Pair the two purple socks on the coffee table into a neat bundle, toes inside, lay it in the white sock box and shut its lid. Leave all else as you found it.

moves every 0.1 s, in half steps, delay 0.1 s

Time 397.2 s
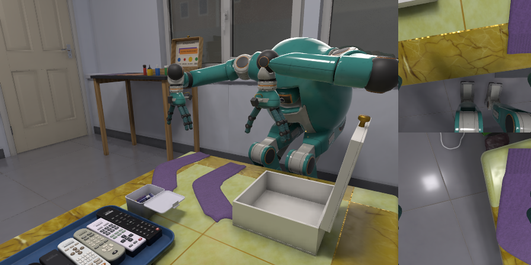C516 R475570538499600500566501425126t500425646i512574647m488574647e484528611 L556563460501600499434501575126t500575645i512426647m488426647e618514420

hold
B501498497
B505492490
B509484481
B513477472
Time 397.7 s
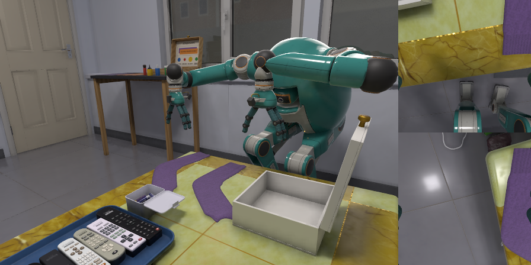C516 R472570541499600500565501424126t500425646i512574647m488574647e483528613 L552563462500600500435501576126t500575645i512426647m488426647e614514421

B516471465
B518468461
B518467460
B518468460
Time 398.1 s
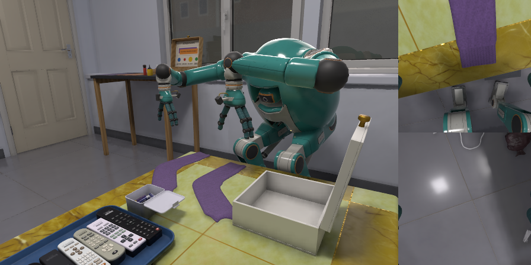C516 R456570563499600500557501418126t500425646i512574647m488574647e476528631 L527563475501600499444501583126t500575645i512426647m488426647e588514427

B516472465
B513477471
B509484480
B504492490
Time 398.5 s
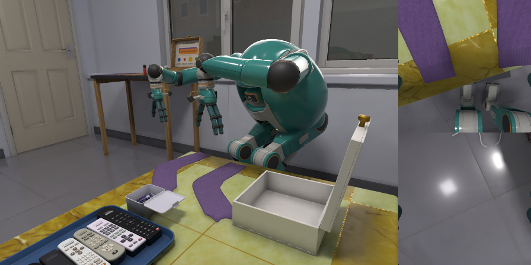C516 R444570584499600500548500412126t500425646i512574647m488574647e470528651 L506563490501600499452501588126t500575645i512426647m488426647e560514437

hold
hold
hold
hold
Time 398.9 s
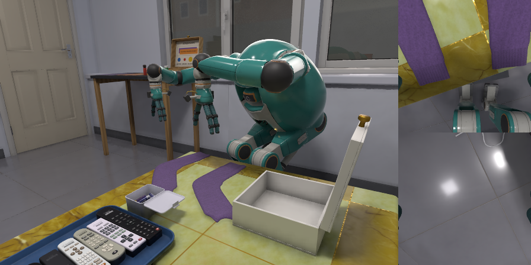C516 R444570586499600500547500412126t500425646i512574647m488574647e469528655 L505563491501600499453501588126t500575645i512426647m488426647e555514439

hold
R504500496500502500500t500501500i500499500m500499500 L498500498500496500500t500499500i500501500m500501500
R519500475500514500500t500509500i500491500m500491500e491494486 L489502484500478500500t500491500i500509500m500509500
R538500451500526500500t500512500i500488500m500488500e481486471 L481506469500454500500t500488500i500512500m500512500
R559500428500538500500t500511500i500489500m500489500e474496449 L470508455500432500500t500489500i500511500m500511500
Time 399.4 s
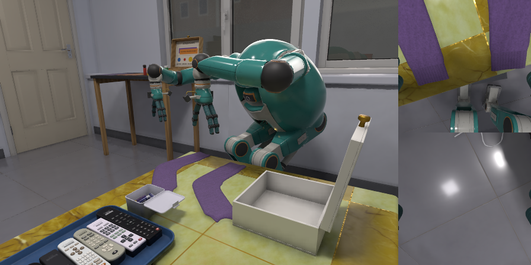C516 R445570584499600500543500410125t500428646i512571647m488571647e469527654 L504563490501600499447501585126t500572646i512429647m488429647e556514438

R571502413500548500500t500508499i500490499m500490499e469506431 L464510447500418500500t500492500i500511500m500511500
R575502407500552500500t500506500i500489500m500489500e467500417 L462510441500412500500t500494500i500511500m500511500
R577500407500552498500t500506500i500489500m500489500e469492411 L462510441500412500500t500494500i500511500m500511500
R577500407500552498500t500506500i500488500m500488500e474496403 L462508441500412502500t500494500i500511500m500511500
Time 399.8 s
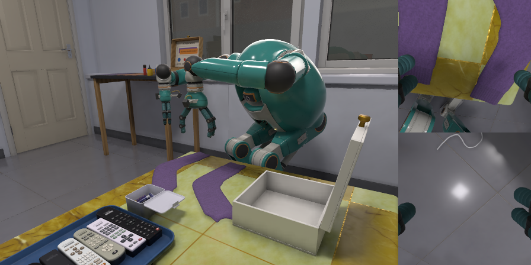C516 R459571567498600500512501401098t500441646i512555647m488555647e462527640 L497565480501600500409501542098t500559646i512444647m488444647e557515438

R577502407500552498500t500507500i500489500m500489500e480494397 L462510443500412502500t500493500i500511500m500511500
R575502407500552500500t500508500i500489500m500489500e488498394 L462510443500412500500t500492500i500511500m500511500
R576500405498554500500t500509500i500488500m500488500e496492388 L460510443500410500500t500492500i500511500m500511500
R577500407498554500500t500509500i500488500m500488500e506496388 L462508441500410500500t500491500i500512500m500512500
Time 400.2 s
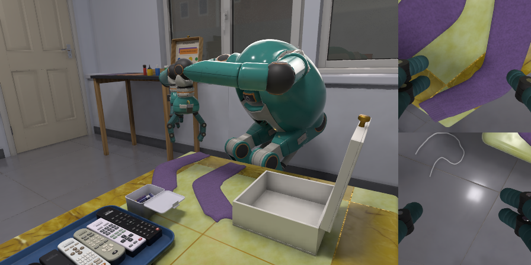C516 R476571546499600501474501403076t500449646i512542647m488542647e458526617 L488567467501600501402501478077t500551646i512458647m488458647e556516438

R575502409500552498500t500509500i500488500m500488500e516506387 L462508443498412500500t500491500i500512500m500512500
R575504409500550498500t500509500i500495500m500495500e522494389 L462510443498412500500t500491500i500505500m500505500
R573510411498550500500t500511500i500495500m500495500e528488397 L462510443500412500500t500489500i500506500m500506500
R561528426498542500500t500512500e531506419 L462508441500412502500t500488500
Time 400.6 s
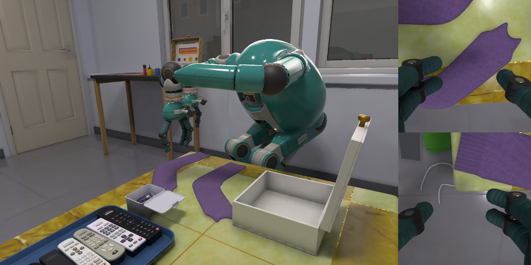C516 R492572526500600501439501421052t500460646i512529647m488529647e461525592 L480569455501600500438501422054t500541646i512470647m488470647e552517441

R544550446498530500500t500503499i500496499m500496499 L462516445498414502500t500497499i500504499m500504499
R523562471498516500500t500513496i500488497m500488497 L466538453498424500500t500486496i500512497m500512497
R508556492498506500500t500503499i500498499m500498499 L475558463498442500500t500496499i500502499m500502499
R500534502t500513497i500492498m500492498 L487564478498468500500t500486497i500508498m500508498
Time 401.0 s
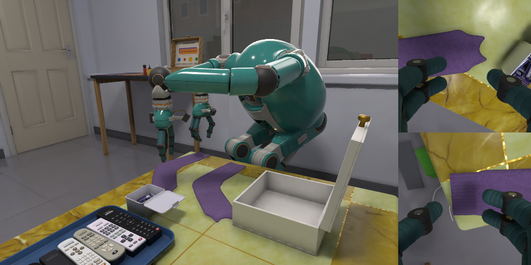C516 R502581514500600500422500437036t500470645i512524646m488524646e467529579 L472573443500600500496500400037t500530645i512476646m488476646e546518445

R500512500t500498502i500505502m500505502 L496558492t500502501i500495501m500495501
L500536500500498502500
Rt500495502i500506501m500506501 Lt500506502
Ri500503500m500503500
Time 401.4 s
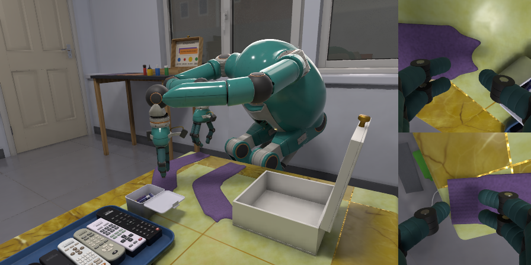C516 R502585514500600500422500437031t500475645i512523646m488523646e467531579 L470585440500600500510500401031t500525644i512477646m488477646e544523447

hold
R500504502 L500504498
R498522510498500502500 L498524498504500500500
R497542516494500506500 L496548498508502500500
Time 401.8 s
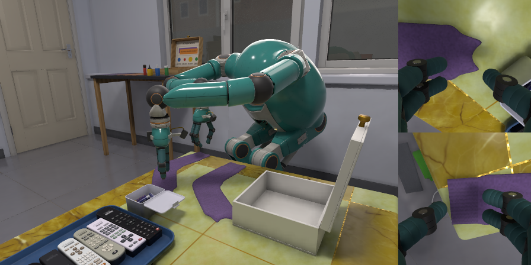C516 R502585514500600500422500437036t500473645i512526647m488526647e467532580 L470585440500600500510500401036t500527645i512474646m488474646e544524447

R497552516494500506500 L496558498508502500500
R498552512496500506500 L496554500506502502500
R500544506 L498546500
R500536504 L500536500
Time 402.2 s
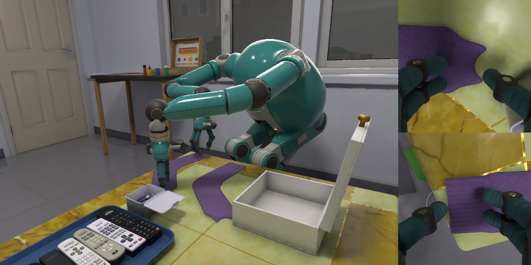C516 R501597517495600496422494437036t500473645i512526647m488526647e467538584 L469597440500600506509506401036t500528645i512474646m488474646e542530451

R500522500 L500520498
hold
hold
R496508498t500503501i500495500m500495500 L500508506504500500500t500497501i500504501m500504501
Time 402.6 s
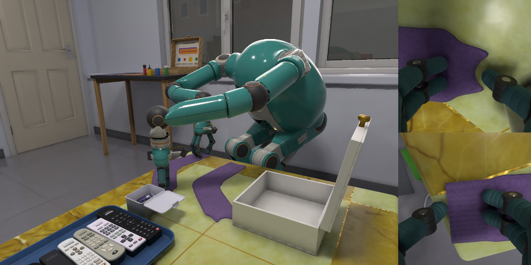C516 R501599517495600496422494437035t500474645i512526647m488526647e468539584 L469600440499600505509505401035t500526645i512474646m488474646e542530451

R494504496498500502500 L498504508
R492504494496500504500i500495500m500495500 L498504510506500500500i500505500m500505500
R490506492t500505500i500495500m500495500 L499506514506500500500t500495500i500506500m500506500
R490506492496500504500t500506500i500495500m500495500 L500506512506500500500t500494500i500506500m500506500
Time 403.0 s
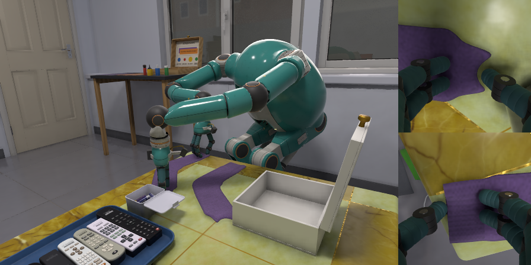C516 R501599517495600496423493437031t500473646i512522647m488522647e468539584 L469599440499600506509506401031t500526646i512478647m488478647e542530451

R490506494496500506500i500495500m500495500 L500506512508500500500i500505500m500506500
R492506494494500508500t500506500i500495500m500495500e498494500 L500506510508500500500t500494500i500506500m500506500
R492508494494502508500t500506500i500495500m500495500 L500506510510500500500t500494500i500506500m500506500
R492508496492502508500t500506500i500495500m500495500 L500508510512500500500t500494500i500506500m500506500
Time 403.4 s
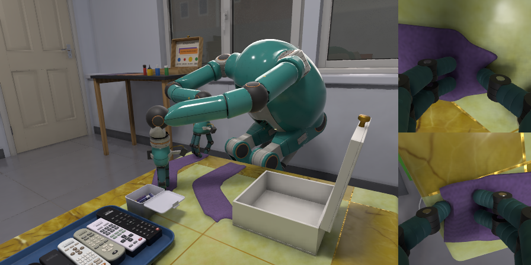C516 R500599515492599493423489437022t500477646i512516647m488516647e467538584 L469599442499599510510510401019t500521646i512484647m488485647e542531451

R492508496492500510500t500506500i500495500m500495500 L500508508512500502500t500494500i500506500m500506500
Rt500506500i500495500m500495500 Lt500495500i500506500m500506500
Rt500505500i500495500m500495500 L500508504504502500500t500495500i500506499m500506499
Rt500505500i500495500m500495500 L500506504t500495500i500506499m500506499
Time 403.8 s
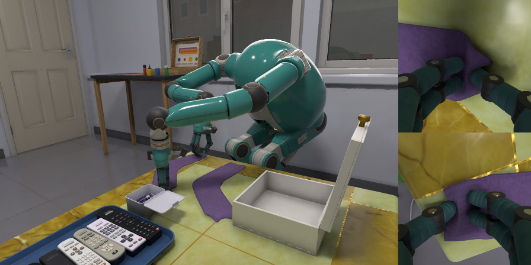C516 R499598515487599489424483438009t500484645i512510647m488510647e467538584 L469599444498599516510517402003t500513645i512492647m488492647e541531452

Rt500505500i500495500m500495500 Li500506500m500506500
Rt500504500i500495500m500495500 Lt500496500i500505500m500505500
Rt500504501i500494500m500494500 Lt500495500
Rt500504501 Li500504499
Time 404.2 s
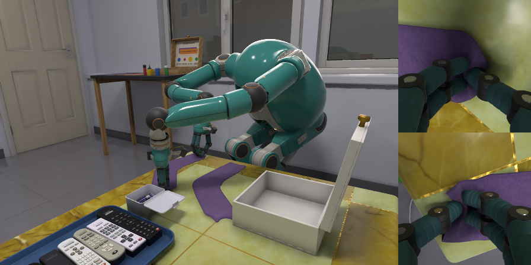C516 R498599515486598489424483438000t500489645i512505647m488505647e467538584 L469599444498599517509517402000t500510646i512496648m488496648e541531452

Rt500505500 Lt500487494i500512494m500512494
Rt500502499 Lt500475485i500522488m500522488
R496506500t500516492i500485493m500485493 Lt500466477i500530482m500529482
R496488498t500527484i500476487m500476487 L502486500
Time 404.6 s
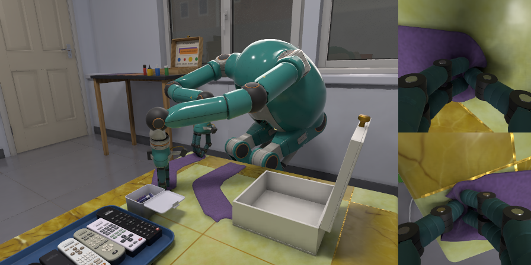C516 R499599515486598489424483438000t500490646i512504648m488504648e467538584 L468599444498598517509517402000t500508646i512497647m488498647e541531452

R498462496t500534477i500471482m500471482 L504460496t500468478
R500436492502500498500 L504434492496498500500
R500424488504498494500t500532478m500474483 L506422488492498498500
R499418478510496490500e497450472 L509416480486496499500
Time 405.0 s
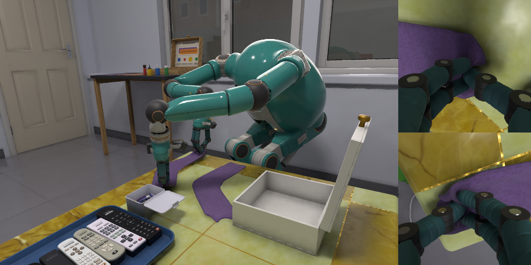C516 R498591514487599490424483438000t500492645i512501647m488500647e466534583 L469592443498599516509516402000t500507645i512498647m488499647e543528449

R501414470513496485500e502446460 L513410471482494497500
R504418456513492485500 L520416455482492497500
R504430442512490488500 L526428439486490497500
R505448428508488492500 L533448423492488498500
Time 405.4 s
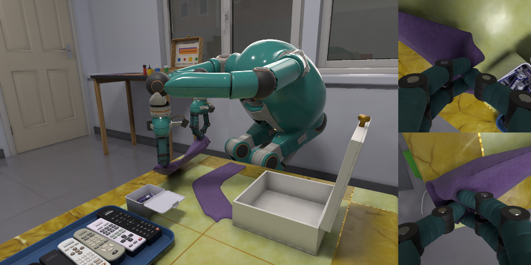C516 R499573508496600497425495434000t500492645i512501647m488500647e467524575 L472573437499600504514504401000t500507645i512498647m488499647e546518444

R507468422502488498500 L535466417496486500500
R507480430500488500500 L533478423498488500500
R504486446498492500500 L526486441500492498500
R501492468498496500500 L515492465500494500500
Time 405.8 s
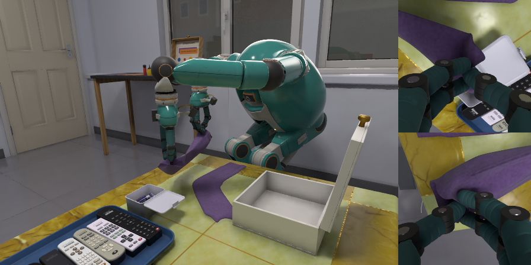C516 R500565492500600501431501428000t500492645i512501647m488500647e475518561 L479565420500600500523500403000t500507645i512498647m488499647e550513441

R502498488
hold
hold
hold
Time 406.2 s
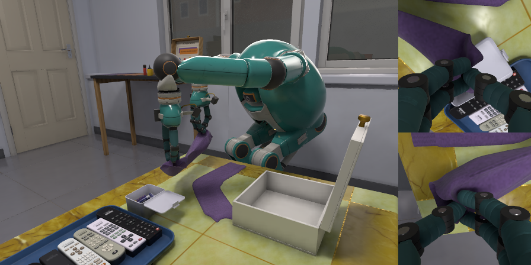C516 R500564488500600500432500426000t500492645i512501647m488500647e478516558 L481563415500600500525500403000t500507645i512498647m488499647e551512441

hold
hold
hold
hold
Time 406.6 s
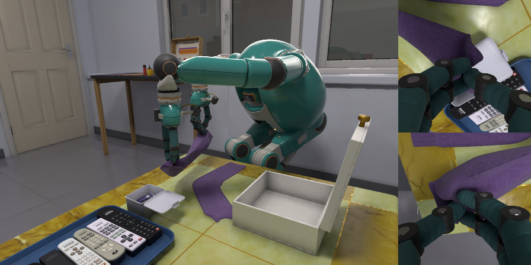C516 R500564488500600500432500426000t500492645i512501647m488500647e478516558 L481564415500600500525500403000t500507645i512498647m488499647e551512441

hold
hold
hold
hold
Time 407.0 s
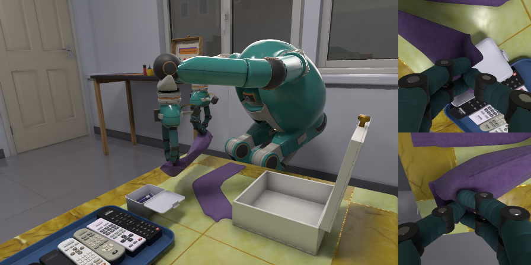C516 R500564488500600500432500426000t500492645i512501647m488500647e478516558 L481564415500600500525500403000t500507645i512498647m488499647e551512441

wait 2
R502524500 L504524498
R510546498498500500500 L510548498
R536550493494500500500 L534552491
R561540486488500500500e514522491 L559540484
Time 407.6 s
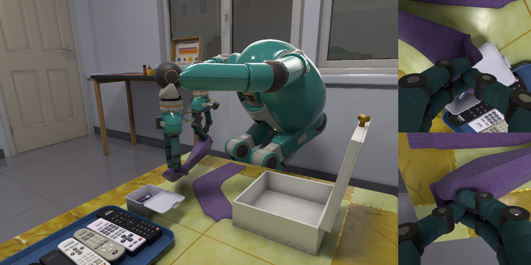C516 R502570488500600499432499426000t500492645i512501647m488500647e478519559 L483570415500600500525500403000t500507645i512498647m488499647e552514440

R573538483486500503500 L575536479
R575540485486500503500 L575540481
R571548485486500501500 L569548483
R564552488486500499500 L561552484
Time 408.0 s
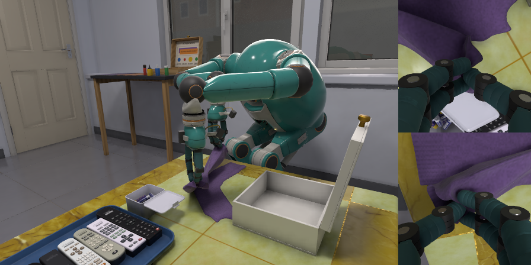C516 R519580483499599488432490427000t500492645i512501647m488500647e484527555 L500580411500600500525500403000t500507645i512498647m488499647e571518433

R554556488488500498500 L554556486
R544556490490500500500 L546556488
R534552493 L534552493
R524542495496500500500i500474483 L524544495
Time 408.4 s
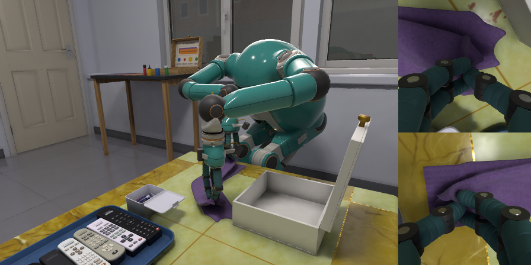C516 R528591481499598481433485428000t500492645i512501647m488500647e487533554 L509591408500600500525500403000t500507645i512498647m488499647e578520431

R512526498 L512526498
hold
hold
hold
hold
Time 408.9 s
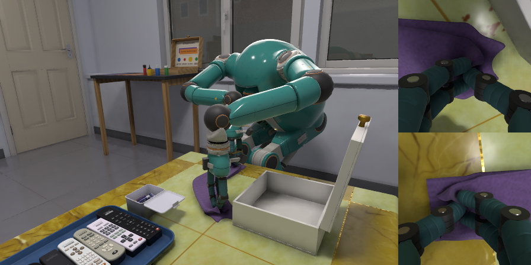C516 R530595481499598480433484428000t500492645i512501647m488500647e490537554 L511595408500600500525500403000t500507645i512498647m488499647e581522431

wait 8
R500500502t500531479m500475484 L500500498t500469479i500527483m500526484
R502500502t500522486i500484489m500485489 Lt500482488i500513491m500512491
R502498502t500502496i500504497m500505497 L500498496t500509498i500486498m500485499
R504496504t500487501i500518500m500518500 L502496494t500529501i500470500m500471500
R504490506t500484502i500520501m500520501e494490500 L502490494t500534502i500470501m500463501
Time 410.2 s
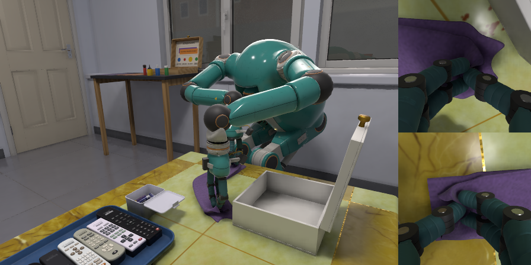C516 R531595481499598480433485428000t500492643i512504645m488504645e490537554 L511595407500600500525500403000t500510643i512492646m488493645e580522431

R504482506t500485502i500517501m500518501 L504482492500502500500t500525501i500474500m500473500
R502460504t500494500i500507500m500508500 L514462489504512500500t500510499i500487499m500487499
R500436504t500499500m500502500 L521444485508524500500t500502500
R489418516502500500500m500499500 L525438485508528502500i500498500m500499500
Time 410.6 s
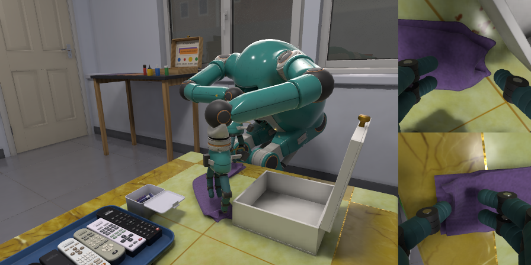C516 R532591482499598480433484428028t500477645i512522646m488522646e488534554 L513591406500600501522501402059t500540645i512464647m488463646e582520431

R477420537506500500500e467456515 L522448487508526502500
R458444566510500500500e449468536 L514466491
R445472590514500499500e438486558 L504488498502506500500
R438488600514500497500e437498570
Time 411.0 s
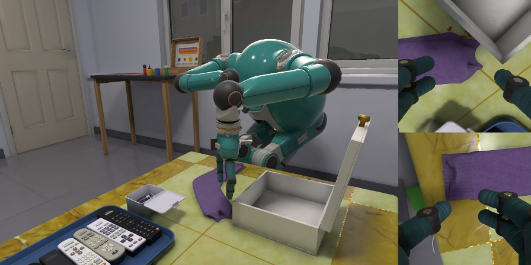C516 R527575490499599483432487427027t500478645i512522646m488521646e481526557 L517580403499600507505507400061t500540646i512462646m488462646e585515430

R438492602514500499500
R438494602516500499500
R442492596516500499500
R451494580514500499500
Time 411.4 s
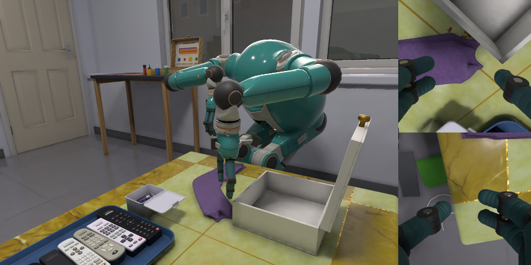C516 R512572515499600494432495427027t500478645i512522646m488521646e466526578 L517580403500600507504507400061t500540646i512462646m488462646e585515430

R464496559510500500500
R481500533
R494500510
hold
